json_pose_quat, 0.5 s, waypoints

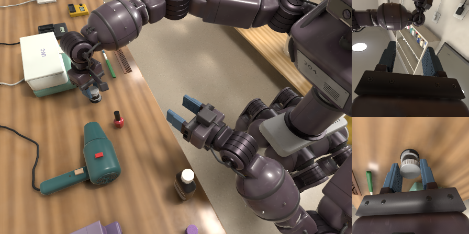R 903 -334 52, 0 0 -100, 87 50 0, 38. L 717 -49 193, 42 -91 0, 91 42 0, 54. Camera 898 238 633, -30 -50 -81, -90 43 7
{"right": {"position": [0.903, -0.334, 0.052], "rotation": [0.001, -0.502, -0.865, 0.000], "gripper": 0.038}, "left": {"position": [0.717, -0.049, 0.193], "rotation": [0.597, 0.380, 0.596, -0.379], "gripper": 0.054}}

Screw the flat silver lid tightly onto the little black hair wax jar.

{"right": {"position": [0.902, -0.335, 0.042], "gripper": 0.001}, "left": {"position": [0.717, -0.049, 0.191], "rotation": [0.597, 0.380, 0.597, -0.379]}}
